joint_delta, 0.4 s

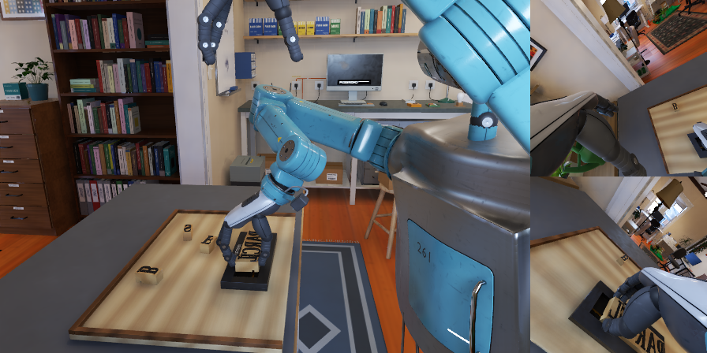R joints 127 43 -107 137 68 -93 117, 457 -179 908, -2 1 -100, 92 -40 -2, 39, tips 15 20 124, 21 74 125, 4 74 125. L joints 149 -8 -63 52 79 -115 59, 471 -42 1283, 0 0 -100, -100 0 0, 96, tips 15 12 123, 21 -106 124, 4 -106 125. Torso joints 182. Base. Camera 606 476 1280, -26 -92 -29, -96 28 -1

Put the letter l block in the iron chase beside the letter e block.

R494494492514476491523489t500504499i500497500m500498500 B500500500
